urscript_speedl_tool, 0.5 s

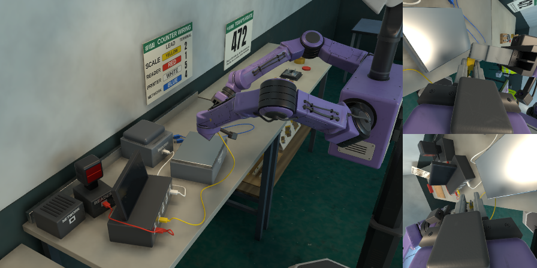R 33 751 1316, -59 69 -43, 39 70 60, 20. L 54 762 1287, 12 60 79, 59 -68 43, 16. Base. Camera 992, 1 52 85, 100 -1 0

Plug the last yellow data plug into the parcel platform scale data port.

speedl(in_tool([0.001, 0.000, -0.029, 0.00, 0.01, 0.01]), a=5) # right
rq_move(200) # right
speedl(in_tool([-0.002, 0.000, 0.002, 0.01, -0.01, 0.00]), a=5) # left
rq_move(255) # left
set_base([0.000, 0.000, 0.000])
